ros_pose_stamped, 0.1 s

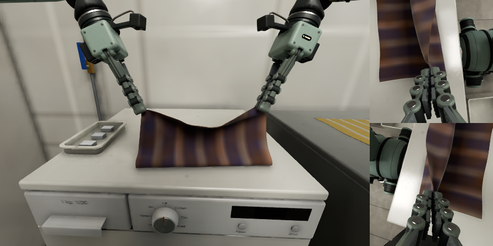R 530 -156 134, -22 37 -90, 98 5 -21, 2. L 507 124 132, -11 -41 -90, -98 -12 18, 0. Camera 161 4 224, 93 4 -35, 5 -100 0
right_pose: {position: {x: 0.5298, y: -0.1558, z: 0.1339}, orientation: {x: -0.685, y: -0.694, z: -0.056, w: 0.212}}
right_gripper: {position: 0.0018}
left_pose: {position: {x: 0.5075, y: 0.1235, z: 0.1324}, orientation: {x: 0.744, y: -0.631, z: 0.092, w: 0.199}}
left_gripper: {position: 0.0003}

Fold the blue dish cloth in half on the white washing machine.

right_pose: {position: {x: 0.5297, y: -0.1558, z: 0.1337}, orientation: {x: -0.686, y: -0.694, z: -0.056, w: 0.212}}
right_gripper: {position: 0.0000}
left_pose: {position: {x: 0.5075, y: 0.1236, z: 0.1324}, orientation: {x: 0.744, y: -0.631, z: 0.092, w: 0.199}}
